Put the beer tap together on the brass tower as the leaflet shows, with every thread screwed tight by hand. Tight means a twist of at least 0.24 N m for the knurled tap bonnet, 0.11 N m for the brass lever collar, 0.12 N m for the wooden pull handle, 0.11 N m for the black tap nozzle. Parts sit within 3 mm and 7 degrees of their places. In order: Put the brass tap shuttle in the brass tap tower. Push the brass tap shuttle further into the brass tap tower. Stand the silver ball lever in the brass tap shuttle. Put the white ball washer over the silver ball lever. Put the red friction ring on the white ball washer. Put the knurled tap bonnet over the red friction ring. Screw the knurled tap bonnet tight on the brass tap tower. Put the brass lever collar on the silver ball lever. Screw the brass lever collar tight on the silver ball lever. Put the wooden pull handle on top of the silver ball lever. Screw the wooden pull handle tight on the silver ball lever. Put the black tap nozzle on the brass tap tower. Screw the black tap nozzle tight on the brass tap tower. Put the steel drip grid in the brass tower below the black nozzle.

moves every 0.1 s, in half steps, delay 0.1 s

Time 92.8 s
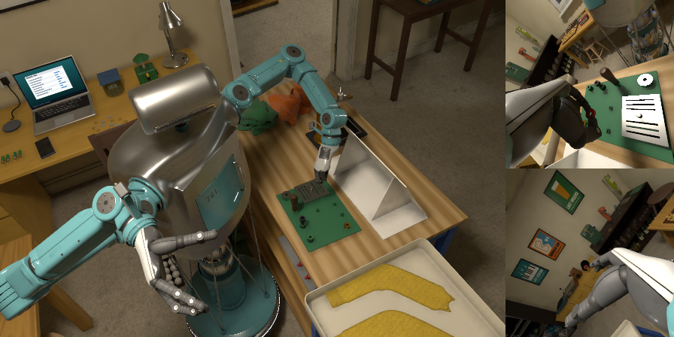C547 R466648325599500485486529405096t515488623i521606624m504606625e364675334 L536772480514599502541492591005t518468606i518440608m506455563e510701559

L527414568497474484500
L527418572497474486500e419448536
L529422576495474488500e418458530
L528428582494474494500e424468523
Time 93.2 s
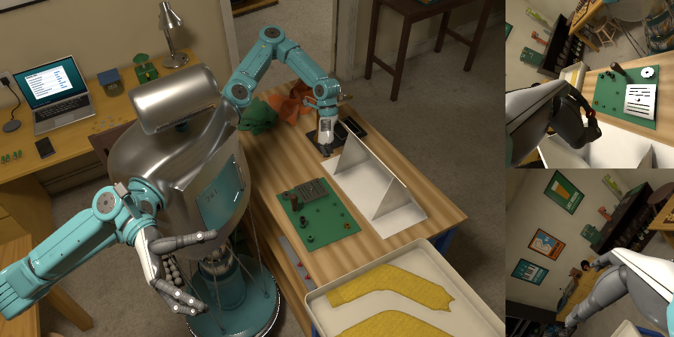C547 R466648325599500485486529405096t515488623i521606624m504606625e364675334 L542753494526597505522489597005t518468606i518440608m506455563e494687568

L528434586492474497500e431478517
L528438590492472499500
L527444596492472503500
L527450600491474507500
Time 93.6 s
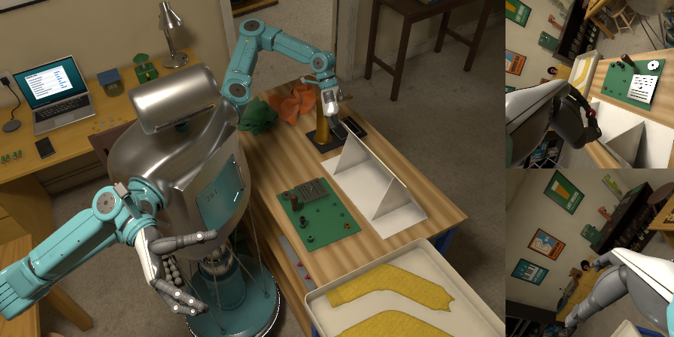C547 R466648325599500485486529405096t515488623i521606624m504606625e364675334 L548738512528596505502495600005t518468606i518440608m506455563e479682572

L529458604491474511500
L530470606491474515500
L530482608493474518500
L530498608495476518500
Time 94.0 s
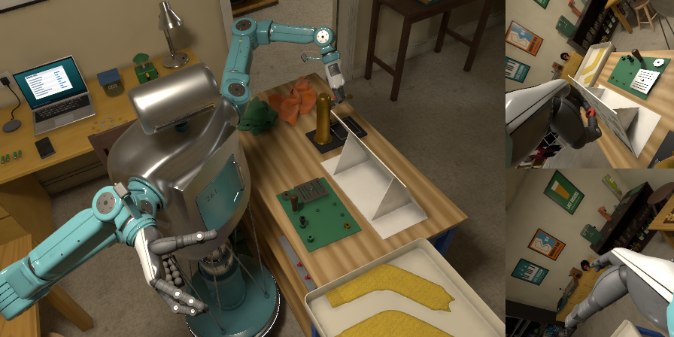C547 R466648325599500485486529405096t515488623i521606624m504606625e364675334 L553729534520598502483501598005t518468606i518440608m506455563e474682573

L530510608495478518500
L530526606495480518500
L529538598497482516500
L521548572499484512500
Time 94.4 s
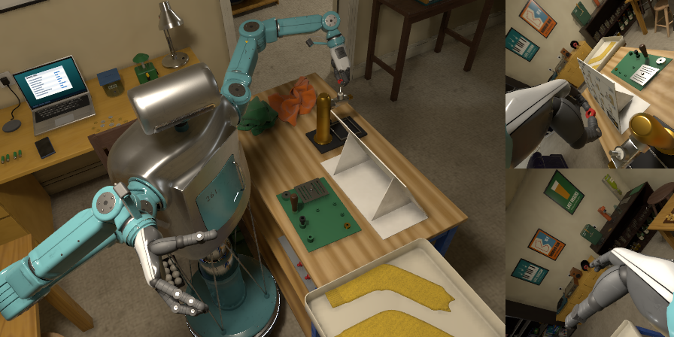C547 R466648325599500485486529405096t515488623i521606624m504606625e364675334 L559730557507600499466504594005t518468606i518440608m506455563e481684572

L511552541501488508500
L505548518
L502540506
L502524500
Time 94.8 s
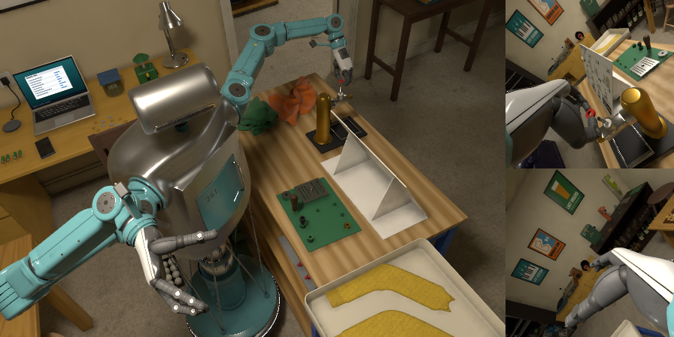C547 R466648325599500485486529405096t515488623i521606624m504606625e364675334 L561740568501600498458502591005t518468606i518440608m506455563e488688570

L502508498502500500500
hold
hold
hold
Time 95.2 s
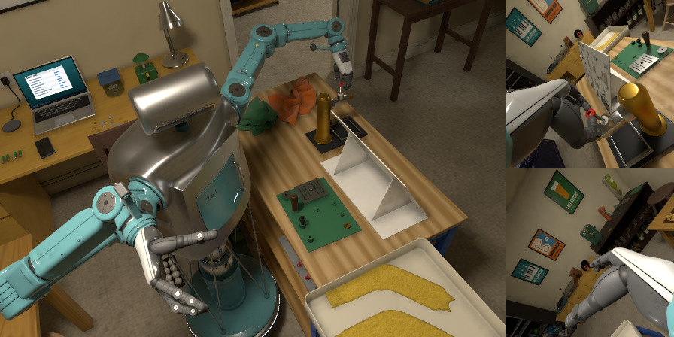C547 R466648325599500485486529405096t515488623i521606624m504606625e364675334 L562743568501600499458501591005t518468606i518440608m506455563e488688570

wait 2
L498502500
L496502500
L496504500498500500500
L498506500
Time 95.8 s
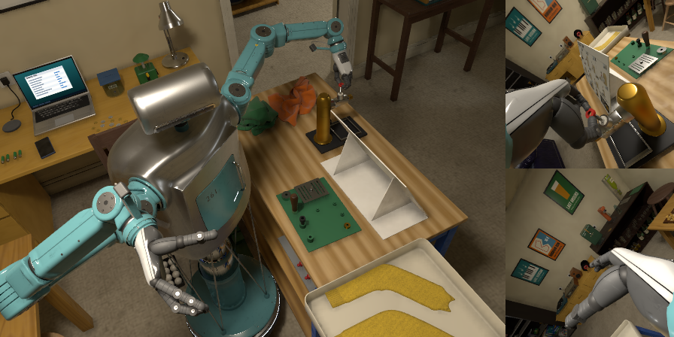C547 R466648325599500485486529405096t515488623i521606624m504606625e364675334 L561744568500600499458501591005t518468606i518440608m506455563e488688570

L500508500
L502512500
L500520500
L500528500
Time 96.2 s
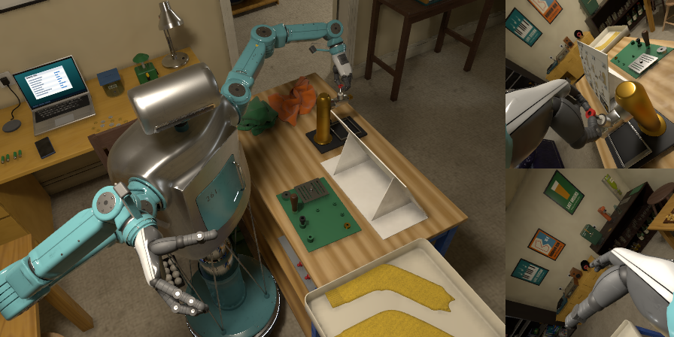C547 R466648325599500485486529405096t515488623i521606624m504606625e364675334 L561746568501600498458502591005t518468606i518440608m506455563e488688570

L500532500
L500532500
L500522500
L500512500
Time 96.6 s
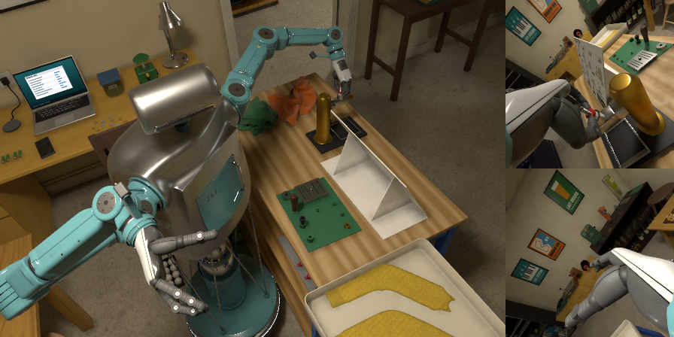C547 R466648325599500485486529405096t515488623i521606624m504606625e364675334 L561752568500600498458502591005t518468606i518440608m506455563e489690570

hold
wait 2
Lt500498499i501504498
L500502500500498500500t500499500i500501500
Lt500501500i500499500
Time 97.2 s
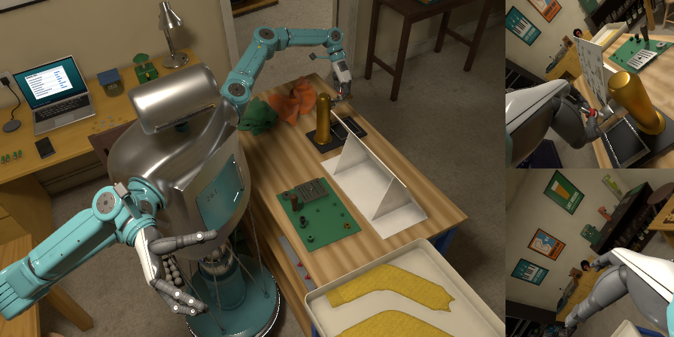C547 R466648325599500485486529405096t515488623i521606624m504606625e364675334 L561753568501600498458502591005t518468606i518440608m506455563e489690570

Lt500502500i500499500
Lt500503501i500498500
Lt500503501
Lt499506501i499494500m500500502
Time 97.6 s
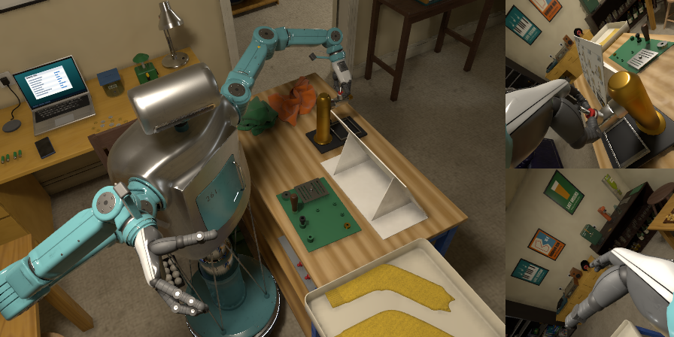C547 R466648325599500485486529405096t515488623i521606624m504606625e364675334 L561753568501600498458502591008t518469606i518438608m506455563e489690570

Lt500506501i499491500m500501506
Lt499505500i499494499
Lt500502499m500500506
Lt500500499m500500506
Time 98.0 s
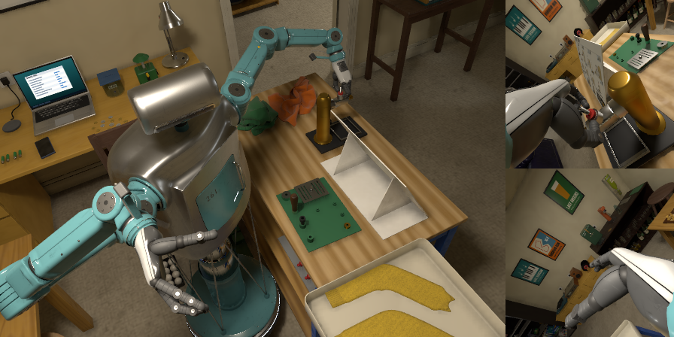C547 R466648325599500485486529405096t515488623i521606624m504606625e364675334 L561753568501600498458502591018t517476607i517430608m506456567e489690570

Lm500500505
hold
hold
L500476500m500500501
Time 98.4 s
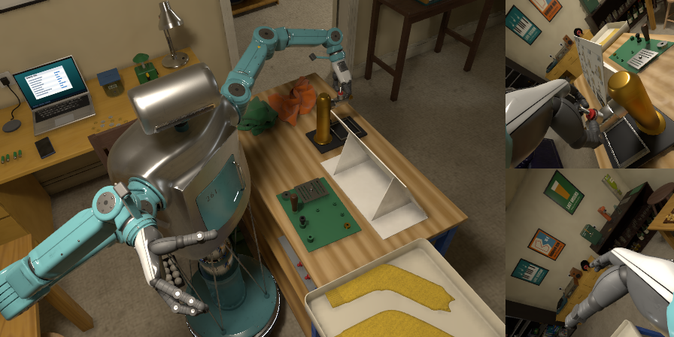C547 R466648325599500485486529405096t515488623i521606624m504606625e364675334 L561753568501600498458502591018t517476606i517430607m506456573e489690570

L498450500
L491434491500504502500
L482432477500510504500
L465444453498516506500
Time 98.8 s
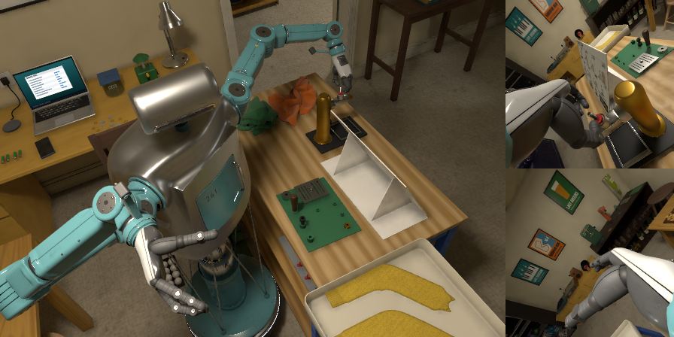C547 R466648325599500485486529405096t515488623i521606624m504606625e364675334 L560745567500600498458502591018t517476606i517430607m506456574e487688571

L449460430495522508500
L438480415495526508500
L436498409493528510500
L441518407491532509500
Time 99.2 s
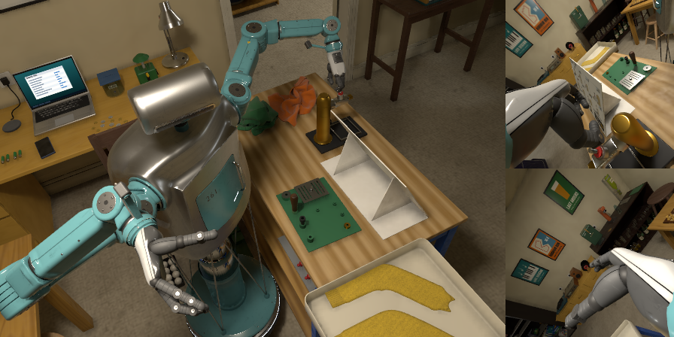C547 R466648325599500485486529405096t515488623i521606624m504606625e364675334 L550736554495600497472502596018t517476606i517430607m506456574e480684572

L445532408491534509500
L446544410491536507500
L450552410492536505500
L452558412492538503500
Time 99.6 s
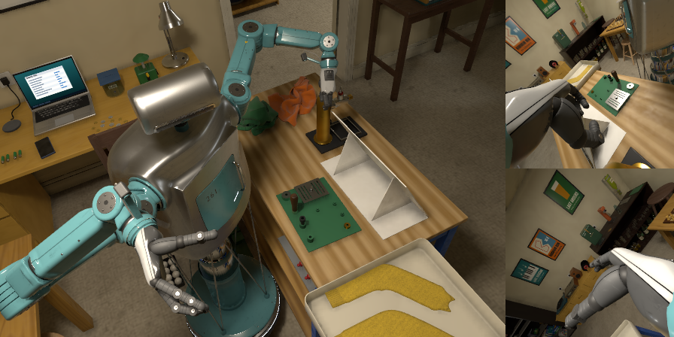C547 R466648325599500485486529405096t515488623i521606624m504606625e364675334 L538741535488599494496505600018t517476606i517430607m506456574e478684572

L454560414494538502500
L452562416496536498500
L450562418496536494500
L448562420497536492500
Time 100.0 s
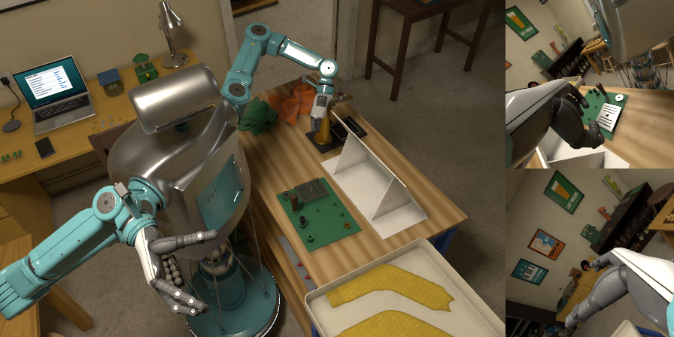C547 R466648325599500485486529405096t515488623i521606624m504606625e364675334 L528754516486599494523509597018t517476606i517430607m506456574e484687571

L444562422499536490500
L439562425499534488500
L435562429501532488500
L433562435503528488500
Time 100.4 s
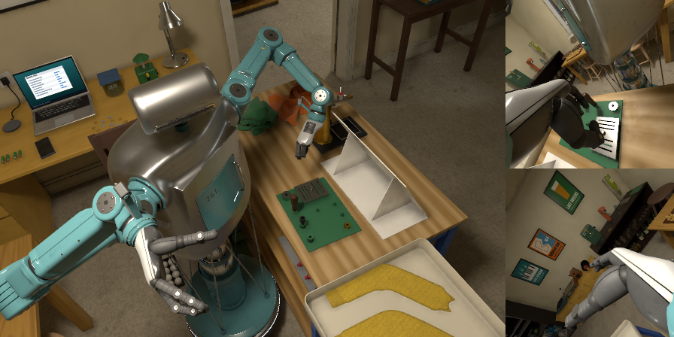C547 R466648325599500485486529405096t515488623i521606624m504606625e364675334 L516768500492600497548507587018t517476606i517430607m506456574e493691569

L432564439503526490500
L442562448501522492500
L457560461500516494500
L476552478500510498500
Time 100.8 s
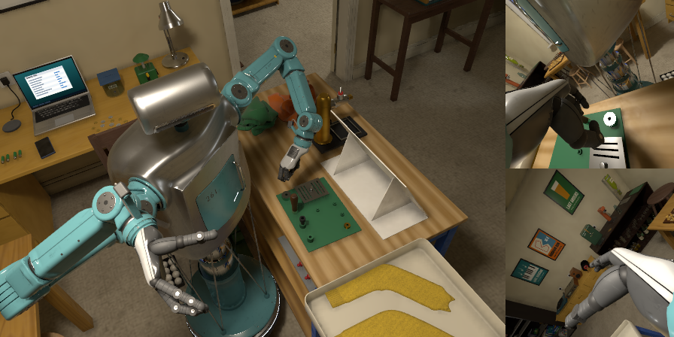C547 R466648325599500485486529405096t515488623i521606624m504606625e364675334 L503782487499600499565501576018t517476606i517430607m506456574e505699562

L490540493
L500522500
hold
L500500500
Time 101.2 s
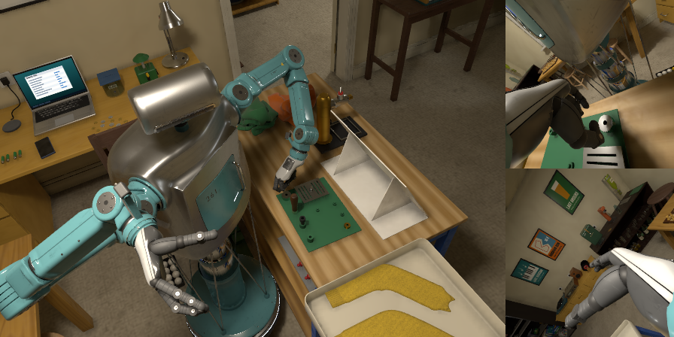C547 R466648325599500485486529405096t515488623i521606624m504606625e364675334 L500790484499600500568501573018t517476606i517430607m506456574e510704559

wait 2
Li500500501
Lt500502503i500497506m500500504
Lt501511513i501486515m499498520
Lt500524518i504473517m498478542
Lt499530513i506470510m500445545
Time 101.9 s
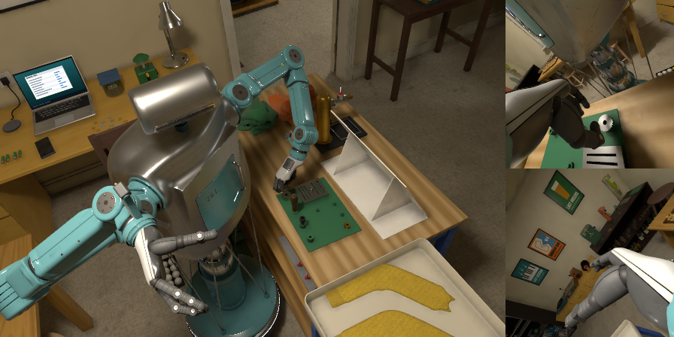C547 R466648325599500485486529405096t515488623i521606624m504606625e364675334 L500790484499600500568501573023t517479611i517425615m506457580e510704559

Lt498526504i505482502m501446530
Li504494499m502459510
Lt499506499i502497499m501481500
Lt499502499
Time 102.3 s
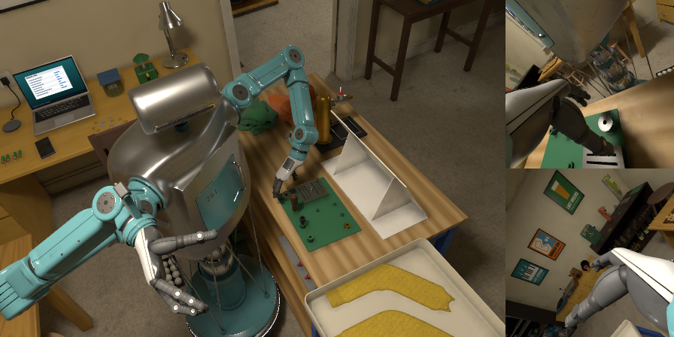C547 R466648325599500485486529405096t515488623i521606624m504606625e364675334 L500790484499600500568501573095t516510623i523397625m506403626e510704559

Lt499501500
hold
hold
hold
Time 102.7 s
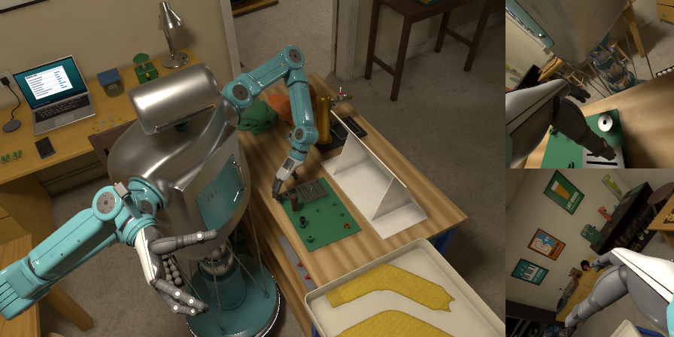C547 R466648325599500485486529405096t515488623i521606624m504606625e364675334 L500790484499600500568501573096t515513623i524395624m506394625e510704559

Lt500499500i500501500m500501500
L500506500t500494501i500510501m500506500
L500514500t500489501i500515501m500512500
L502520500500500498500t500485501i500514501m500512500
L502522502t500486500i500512500m500512500
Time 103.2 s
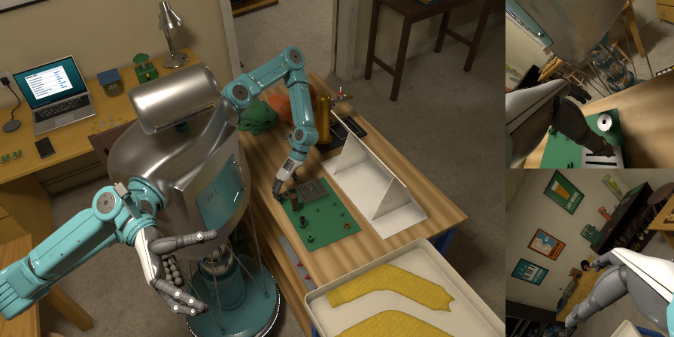C547 R466648325599500485486529405096t515488623i521606624m504606625e364675334 L500792484499600500568501573090t515507624i524404625m506400625e510705558

L500526502t500487500i500512500m500512500
L500528500t500488500i500510500m500512500
L500530500t500493500i500505500m500510500
L500530500t500495500i500503500m500505500
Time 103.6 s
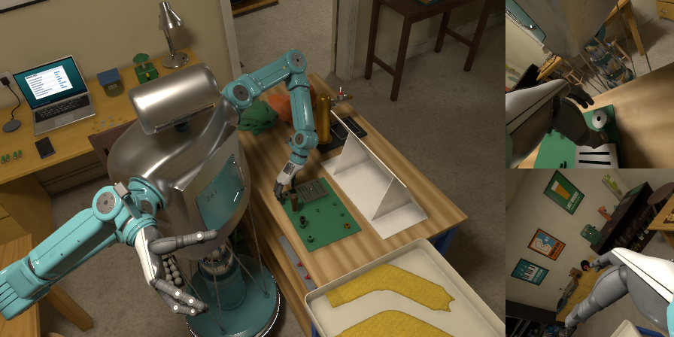C547 R466648325599500485486529405096t515488623i521606624m504606625e364675334 L500797484500600500568500574058t515490624i524419625m506415625e511707557

L502522500t500499500m500501500
L500512500t501491499i500506499m500504499
Lt500499500i500501500m500501500
Lt500492500i500504500m500505500
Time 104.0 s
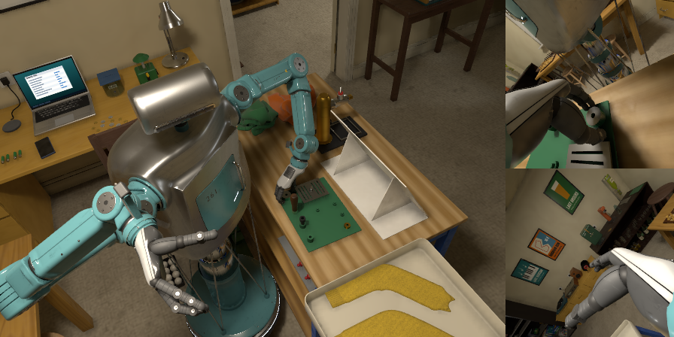C547 R466648325599500485486529405096t515488623i521606624m504606625e364675334 L500802484500600500568500573049t515485624i524422625m506420625e513710555

Lt500503501i500497501m500500501
Li500498500
Lt500504500m500498500
Lt500493500i500507500m500506500
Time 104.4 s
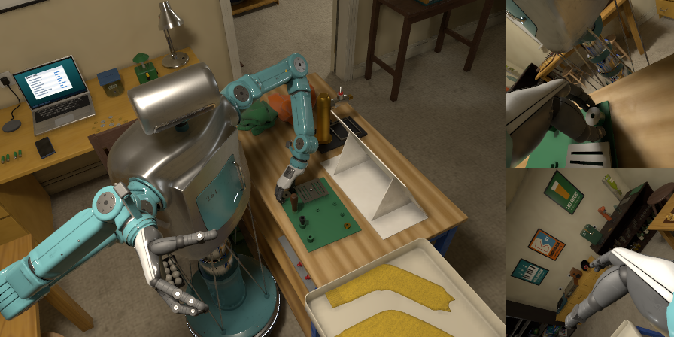C547 R466648325599500485486529405096t515488623i521606624m504606625e364675334 L500802484500600500568500573045t515483625i524423626m506423626e513710555

Lt500487500i500512500m500512500
Li500512500m500512500
Lt500496499i500502499m500502499
Lt501489497i499504499m500503498
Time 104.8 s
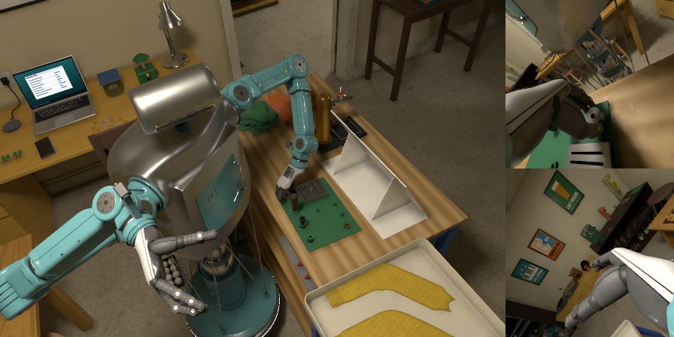C547 R466648325599500485486529405096t515488623i521606624m504606625e364675334 L500802484500600500568500573029t515475625i524431626m506432626e513710555

Lt502478493i499509497m500507496
Lt502474491i498513497m500511496
L500500500i498514496m500511496
Lt503475491i498516495m499513495
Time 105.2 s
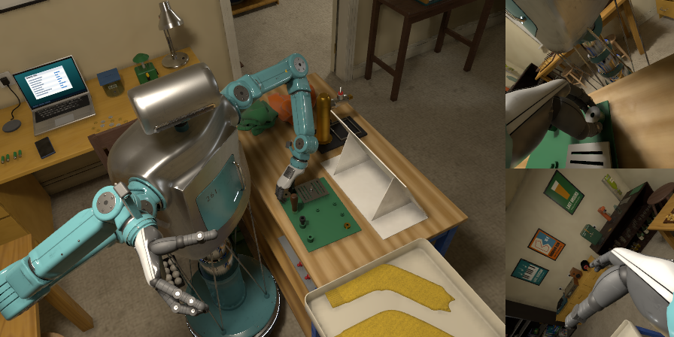C547 R466648325599500485486529405096t515488623i521606624m504606625e364675334 L500802484500600500568500573026t515472624i524430625m506431625e513710555

hold
hold
hold
L500488500
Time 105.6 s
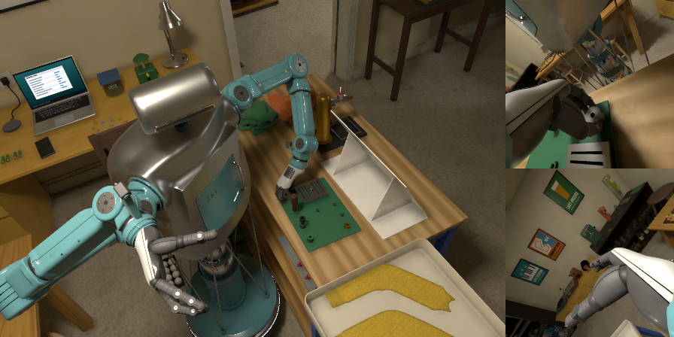C547 R466648325599500485486529405096t515488623i521606624m504606625e364675334 L500802484500600500568500573025t515472624i524431625m505432624e513710555

L500474500
L500466500
L500468500
L500480500
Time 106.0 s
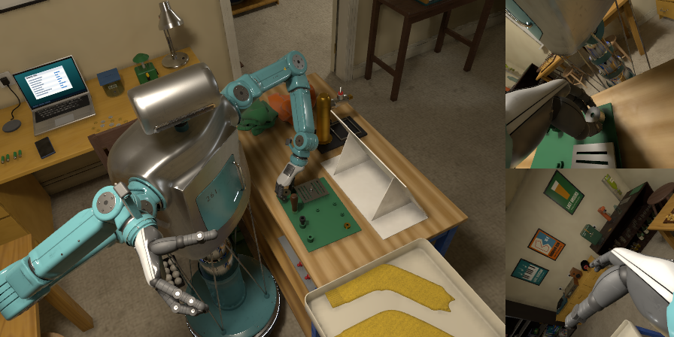C547 R466648325599500485486529405096t515488623i521606624m504606625e364675334 L500797484500600500568500573025t515472624i524431625m505433624e511708557

L500492500
Li498515496m500511496
hold
hold
L502480502
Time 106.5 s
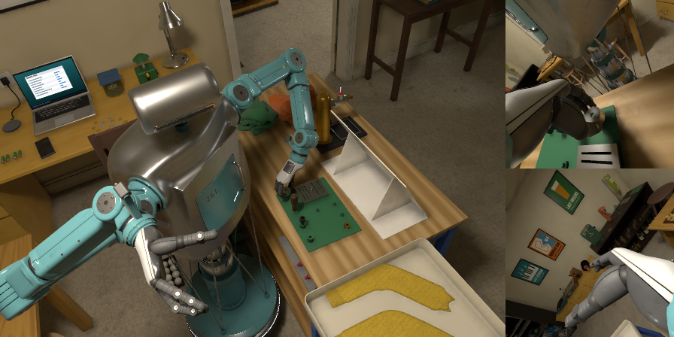C547 R466648325599500485486529405096t515488623i521606624m504606625e364675334 L500795484500600500568500573025t515472624i524431625m505432624e511706558

L510458505
L529442518502500500500t503476492
L550436532502500498500
L563432541
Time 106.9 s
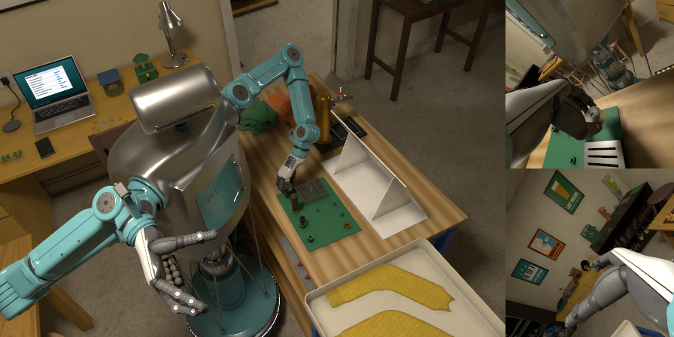C547 R466648325599500485486529405096t515488623i521606624m504606625e364675334 L503787486501600500568499574025t515472624i524431625m505432624e508702560

L567430545502500498500
L565428551502500498500
L560426556502498498500
L554426562502492498500t503477492m500510497e456478523
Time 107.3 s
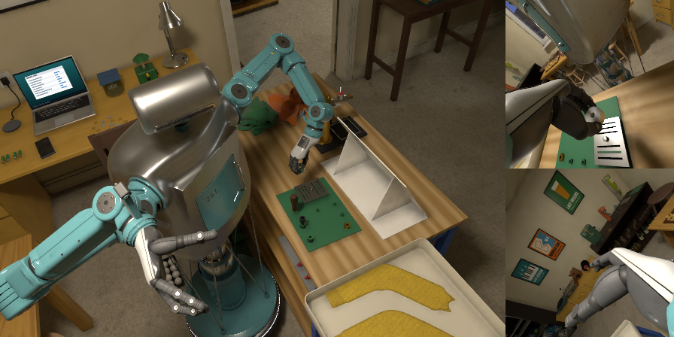C547 R466648325599500485486529405096t515488623i521606624m504606625e364675334 L516772496502600501568498573025t515472624i524431625m505432624e501694565

L547426566502482496500
L543428567500466496500
L539428571500450498500
L537426573498438500500
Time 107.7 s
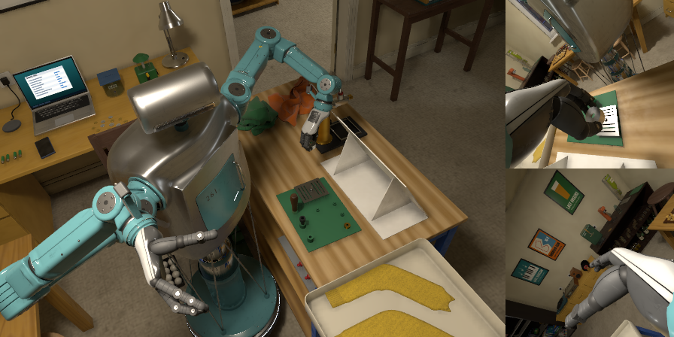C547 R466648325599500485486529405096t515488623i521606624m504606625e364675334 L527756509504600502557496582026t515472624i524431625m505432625e490689570

L535426573498430500500
L535426575496424500500t502478493
L535428575496422500500
L537430577496420500500
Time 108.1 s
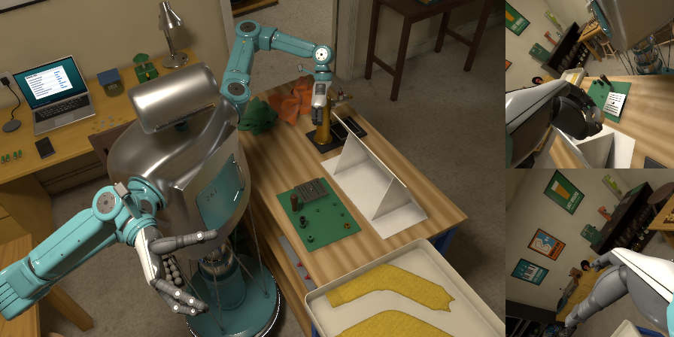C547 R466648325599500485486529405096t515488623i521606624m504606625e364675334 L534740525503600502510498599026t515472624i524431625m505432625e474683573

L540434579496418502500
L542442583496418502500i498514496m501509497
L546452586496418502500
L554470588498422502500t502478493
